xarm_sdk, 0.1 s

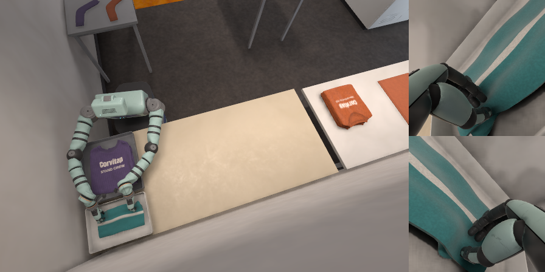R 835 -180 30, 12 1 -99, 99 9 12, 18, tips 12 24 105, 17 54 105, 4 54 105. L 802 17 32, 13 1 -99, -99 -11 -13, 8, tips 13 -29 104, 18 -49 105, 3 -50 105. Base. Camera 866 449 1430, -34 7 -94, 14 99 3
right.set_servo_cartesian([835.2, -180.3, 30.4, 173.2, -0.2, 95.3])
right.set_gripper_position(185)
right.move_thumb(12.2, 24.0, 104.5)
right.move_index(17.5, 53.9, 105.4)
right.move_middle(3.5, 54.4, 104.8)
left.set_servo_cartesian([802.2, 17.1, 31.5, -172.7, -0.1, -83.6])
left.set_gripper_position(84)
left.move_thumb(13.3, -28.9, 103.6)
left.move_index(17.5, -48.6, 104.5)
left.move_middle(3.3, -50.4, 104.9)
base.move(0.0, 0.0, 0.0)

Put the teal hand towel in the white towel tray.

right.set_servo_cartesian([835.0, -180.9, 32.6, 172.4, -0.1, 95.3])
right.set_gripper_position(246)
right.move_thumb(13.3, 20.1, 104.5)
right.move_index(17.5, 55.1, 105.4)
right.move_middle(3.5, 57.2, 104.7)
left.set_servo_cartesian([802.2, 16.8, 31.9, -172.4, -0.1, -83.6])
left.set_gripper_position(170)
left.move_thumb(12.2, -23.8, 104.6)
left.move_index(17.5, -54.1, 105.5)
left.move_middle(3.3, -54.3, 105.8)
